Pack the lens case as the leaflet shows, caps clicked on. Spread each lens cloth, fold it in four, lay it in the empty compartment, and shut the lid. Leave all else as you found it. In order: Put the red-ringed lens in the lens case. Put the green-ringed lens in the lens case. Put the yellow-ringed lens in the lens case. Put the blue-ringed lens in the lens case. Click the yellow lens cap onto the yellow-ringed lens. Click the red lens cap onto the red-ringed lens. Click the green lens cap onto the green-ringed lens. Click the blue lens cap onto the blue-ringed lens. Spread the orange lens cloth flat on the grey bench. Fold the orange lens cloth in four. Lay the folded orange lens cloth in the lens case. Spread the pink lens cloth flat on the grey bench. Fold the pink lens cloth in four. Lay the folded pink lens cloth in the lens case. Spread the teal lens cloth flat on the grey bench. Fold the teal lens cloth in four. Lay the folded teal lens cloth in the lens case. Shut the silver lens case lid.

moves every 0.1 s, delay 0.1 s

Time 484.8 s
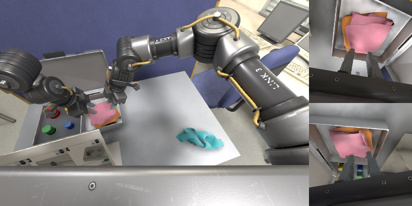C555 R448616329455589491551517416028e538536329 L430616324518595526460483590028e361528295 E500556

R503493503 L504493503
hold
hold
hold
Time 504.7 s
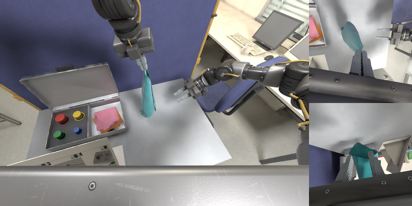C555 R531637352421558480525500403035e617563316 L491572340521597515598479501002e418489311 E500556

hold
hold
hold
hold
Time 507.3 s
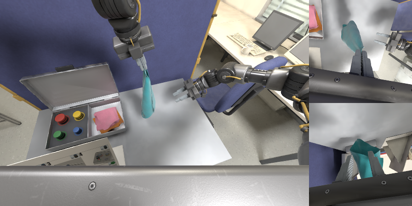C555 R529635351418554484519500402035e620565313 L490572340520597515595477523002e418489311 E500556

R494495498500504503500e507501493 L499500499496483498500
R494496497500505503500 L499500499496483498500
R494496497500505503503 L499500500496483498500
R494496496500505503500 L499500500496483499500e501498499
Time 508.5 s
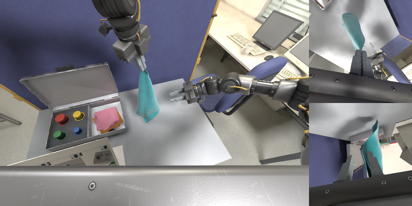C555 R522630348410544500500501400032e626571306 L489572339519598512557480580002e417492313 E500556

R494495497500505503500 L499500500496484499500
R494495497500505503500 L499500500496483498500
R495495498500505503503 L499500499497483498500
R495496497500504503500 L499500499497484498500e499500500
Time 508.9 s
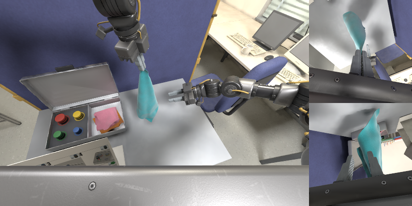C555 R520628347409540507493501400032e628574303 L489572339518598511534483593002e417493314 E500556

R494495497500504504500 L499500499496484498500
R494496497500504503500 L499500499496483498500
R495496498499505503503 L499500499496484498500
R496497498500504502495 L499500500497487499500
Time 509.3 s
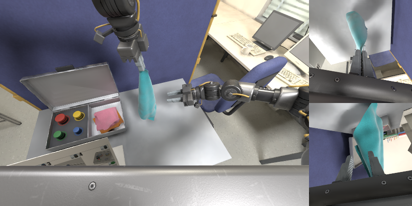C555 R517626346407536512487500401035e629577302 L489572339518598510513488598002e417494315 E500556

R497498498500502502500 L499500500498492499500
R498498499500501501500 L500499499499496500500
hold
hold
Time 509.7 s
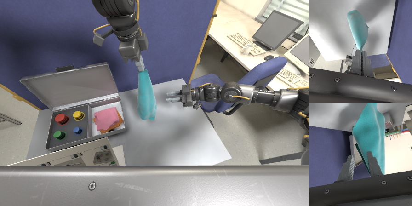C555 R517626345407535514485500401030e629578301 L489572339518598510505489599002e417494315 E500556

L500500500
hold
hold
hold
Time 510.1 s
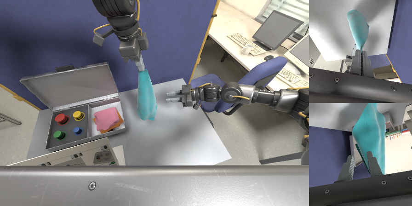C555 R517626345407535514485500401030e629577301 L489572339518598510505489599002e417494315 E500556

hold
hold
hold
hold
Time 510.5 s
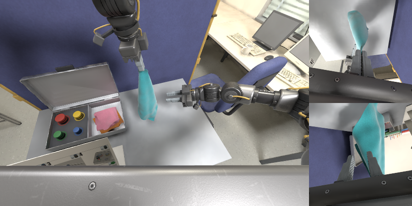C555 R517626345407535514485500401030e629577301 L489572339518598510505489599002e417494315 E500556

hold
hold
hold
hold
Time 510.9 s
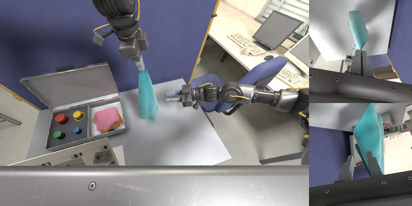C555 R517626345407535514485500401030e629577301 L489572339518598510505489599002e417494315 E500556

hold
hold
hold
hold
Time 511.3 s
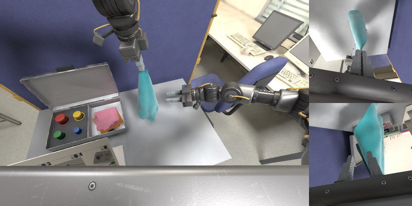C555 R517626345407535514485500401030e629577301 L489572339518598510505489599002e417494315 E500556

hold
hold
hold
hold
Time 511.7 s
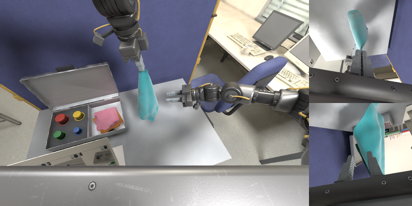C555 R517626345407535514485500401030e629577301 L489572339518598510505489599002e417494315 E500556

hold
hold
hold
hold
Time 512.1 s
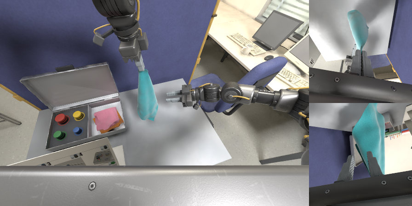C555 R517626345407535514485500401030e629577301 L489572339518598510505489599002e417494315 E500556

hold
hold
hold
hold
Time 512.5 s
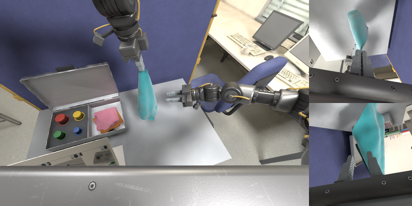C555 R517626345407535514485500401030e629577301 L489572339518598510505489599002e417494315 E500556

hold
hold
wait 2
L500500500500502500500
L500500499500504500500
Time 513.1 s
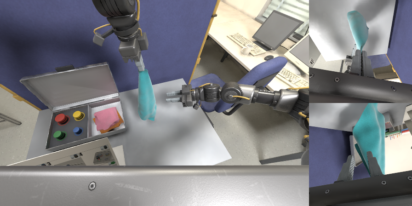C555 R517626345407535514485500401030e629577301 L489572339518598509505489599002e417494315 E500556

L500500499500506499500
L500500499500508499500
L500500499500510500500
L501500498500511500500
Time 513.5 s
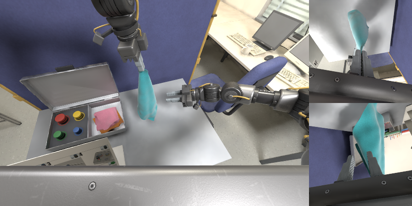C555 R517626345407535514485500401030e629577301 L489572339519598508513489599002e416494315 E500556

L501499498500511500500
L501499498500511500500
L500500499500511500500
L500500499500511500500
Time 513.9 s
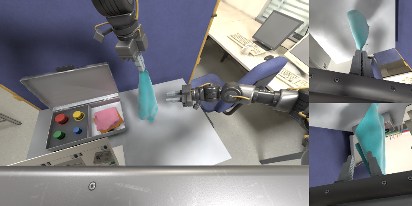C555 R517626345407535514485500401030e629577301 L489572338520598505529489595002e416495315 E500556

L500500499500511500500e502497498
L500500498500511500500
L501500498500511500500
L500500498500511500500
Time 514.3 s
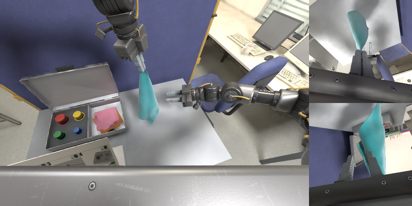C555 R517626345407535514485500401030e629577301 L489572338521598502541489591002e416494314 E500556

L500500498500511500500
L500500498500511500500
L500500499500510500500
L500500499500509500500
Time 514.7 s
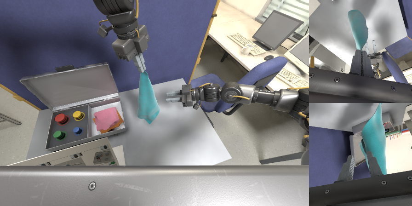C555 R517626345407535514485500401030e629577301 L489572337521598499555489583002e416494315 E500556

L500500499500507500500
L500500499500505500500
L500499499
hold
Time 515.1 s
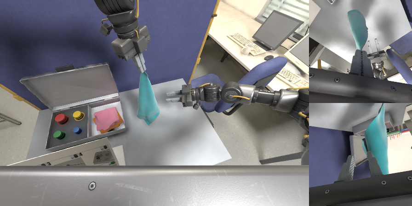C555 R517626345407535514485500401030e629577301 L489572337520598497562489578002e417494315 E500556

hold
hold
L500500500
hold
hold
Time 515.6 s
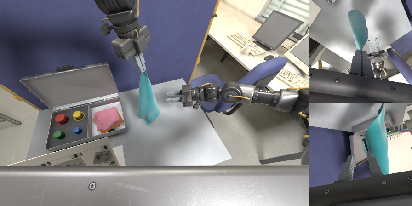C555 R517626345407535514485500401030e629577301 L489572337520598497562489577002e417494315 E500556

hold
hold
hold
hold
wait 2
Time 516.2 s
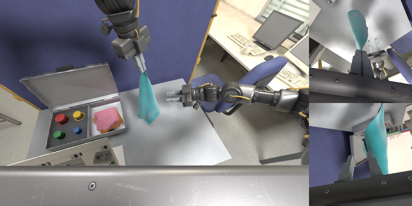C555 R517626345407535514485500401030e629577301 L489572337520598497562489577002e417494315 E500556

hold
hold
hold
hold
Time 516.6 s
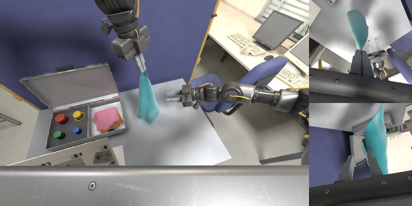C555 R517626345407535514485500401030e629577301 L489572337520598497562489577002e417494315 E500556

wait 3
R497501501500498501500
R493503502500495501503
R488505503500492501500
R485506504500489501497
R483506505500488502500
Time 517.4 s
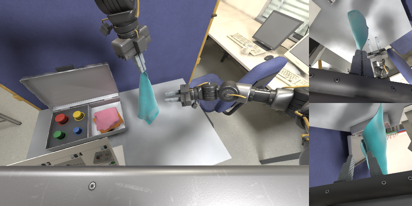C555 R514627346406533507493499400033e624578305 L489572337520598497562489578002e417494315 E500556

R482507504500488502493
R482507503500489501500
R481507502500491501500
R481507501500495500500
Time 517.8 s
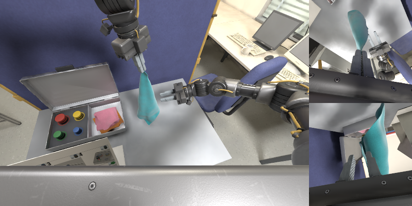C555 R507630348405531492509500400026e615580312 L489572337520598497562489577002e417494315 E500556

R480507500
R482505499e487504506
R484504498e489503505
R488504498e492503503
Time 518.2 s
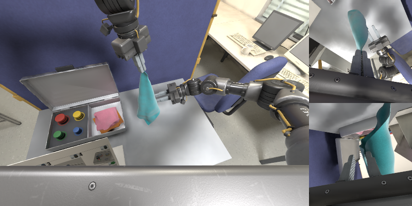C555 R500632348406531489512499401026e609582315 L489572337520598497562489577002e417494315 E500556

R492503499500500500493e494502502
R496502498
R499501497500500500486
R500500495
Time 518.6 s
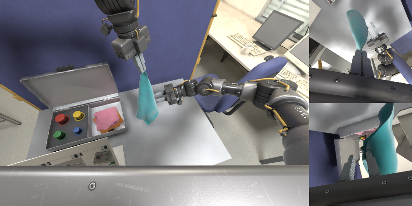C555 R497633347406531489512499401015e607582316 L489572337520598497562489577002e417494315 E500556

R501500495500500500496
R500500496
R500500497500500500495
R500500497
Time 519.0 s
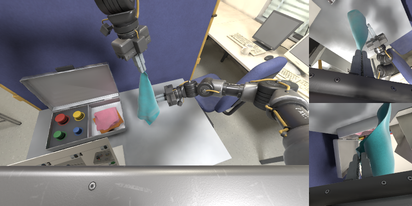C555 R497634346406531489512499401006e608583315 L489572337520598497562489577002e417494315 E500556

hold
hold
hold
hold
